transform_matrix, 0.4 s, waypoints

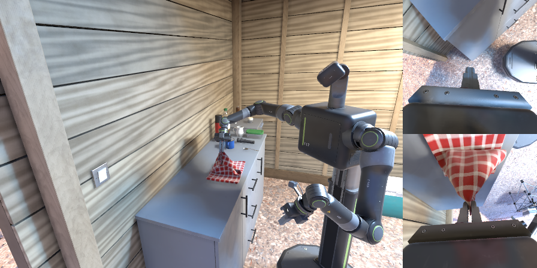R 431 -513 197, 39 52 -76, -76 65 5, 7. L 498 175 160, 25 -49 -83, -96 1 -29, 0. Camera 1047 769 830, -33 -88 -34, -93 37 -6
right matrix: -0.522 -0.759 0.389 0.431 -0.559 0.649 0.515 -0.513 -0.643 0.052 -0.764 0.197; gripper: 0.007
left matrix: -0.153 -0.957 0.248 0.498 -0.869 0.010 -0.494 0.175 0.470 -0.291 -0.833 0.160; gripper: 0.000

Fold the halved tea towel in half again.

right matrix: -0.523 -0.759 0.388 0.429 -0.559 0.649 0.515 -0.519 -0.643 0.052 -0.764 0.198
left matrix: -0.152 -0.957 0.248 0.497 -0.869 0.010 -0.495 0.175 0.471 -0.291 -0.833 0.160
